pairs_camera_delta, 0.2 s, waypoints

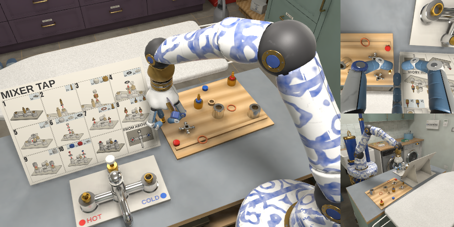R -19 25 963, 2 69 73, -99 -8 10, 23, tips 0 -19 133, 17 9 133, -17 10 133. Base. Camera 853, -3 -68 -73

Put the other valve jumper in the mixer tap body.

position x=+5 y=-20 z=+52 rotation rx=+0.5 ry=-4.5 rz=-4.7 grip=-1 thumb thumb_x=+0 thumb_y=+0 thumb_z=+1 index index_x=+0 index_y=+0 index_z=+0 middle middle_x=+0 middle_y=+0 middle_z=-1 | base forward=+0 left=+0 turn_left=+0.0
